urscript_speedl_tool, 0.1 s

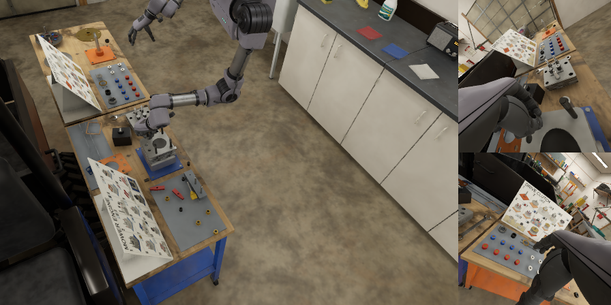R -384 1020 1546, 0 100 0, -93 0 -38, 96, tips 15 -12 123, 26 105 124, 5 106 125, -16 106 122, -40 102 103. L -274 1131 963, 0 100 0, 83 0 -56, 5, tips 15 -36 124, 21 -54 125, 5 -58 125, -12 -43 56, -28 -41 50. Base. Camera 1256, 7 78 62, 100 -9 0

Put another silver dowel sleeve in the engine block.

speedl(in_tool([0.000, 0.000, 0.000, 0.00, 0.00, 0.00]), a=5) # right
rq_move(0) # right
set_thumb([0.000, 0.000, 0.000]) # right
set_index([0.000, 0.000, 0.000]) # right
set_middle([0.000, 0.000, 0.000]) # right
set_ring([0.000, 0.000, 0.000]) # right
set_little([0.000, 0.000, 0.000]) # right
speedl(in_tool([0.000, 0.000, 0.007, 0.00, 0.00, 0.00]), a=5) # left
rq_move(255) # left
set_thumb([0.000, 0.000, 0.000]) # left
set_index([0.000, 0.000, 0.000]) # left
set_middle([0.000, 0.000, 0.000]) # left
set_ring([0.000, 0.000, 0.000]) # left
set_little([0.000, 0.000, 0.000]) # left
set_base([0.000, 0.000, 0.00])
